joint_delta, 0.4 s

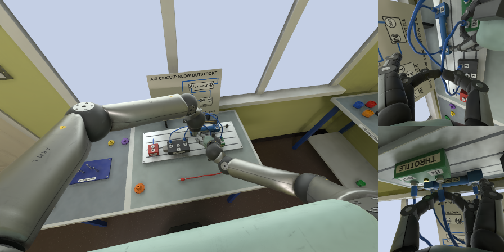R joints 21 35 -66 90 32 -55 -34, 604 -232 95, 75 -21 -63, 28 96 1, 6, tips 0 -12 143, 23 81 144, 0 12 145, -23 77 145. L joints 77 -3 -100 73 -57 -39 142, 617 -137 222, 54 -14 -83, -80 22 -56, 0, tips 0 11 129, 23 -82 143, 0 -7 131, -23 -82 143. Torso joints 925. Base. Camera 130 -15 845, 61 -11 -79, -18 -98 0

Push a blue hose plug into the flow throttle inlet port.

R498497500491498507503494t500525486i500500500m500461473r500501499 L495500496496507499495501t500497498i500500500m500506496r500500500 B500500500
